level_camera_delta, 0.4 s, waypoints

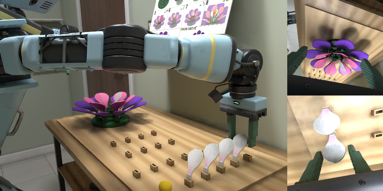R 255 270 655, 3 100 1, -54 0 84, 52. L -316 125 1241, 25 90 -36, 80 2 60, 110. Base. Camera 351, -1 21 98, 100 4 0

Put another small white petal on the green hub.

R500496500500500500481 L500500499 B500500500
